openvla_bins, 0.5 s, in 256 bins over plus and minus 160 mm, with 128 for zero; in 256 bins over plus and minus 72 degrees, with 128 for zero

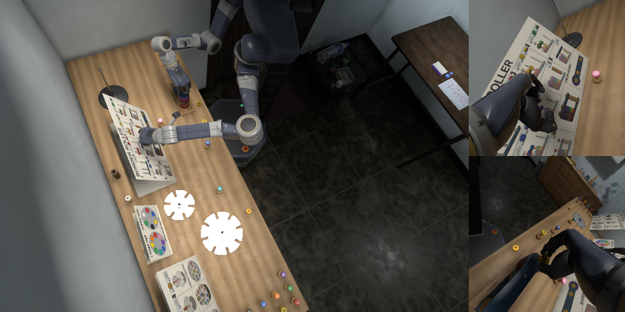R -248 -334 1406, -13 35 93, 69 71 -17, 17, tips 15 29 124, 23 60 126, 6 62 125, -10 43 56, -22 42 51. L -363 -70 1288, -12 32 94, 92 39 -2, 28, tips 16 -17 107, 16 -77 108, 6 -43 74, -10 -40 66, -21 -39 59. Base. Camera 1393, 13 -35 -93

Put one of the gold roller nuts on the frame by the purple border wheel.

128 130 132 128 128 128 5 128 128 128 128 128 128 128 128 128 128 128 128 128 128 128 128 128 128 128 128 128 75 128 128 128 128 128 128 128 128 128 128 128 128 128 128 128 128 128 128
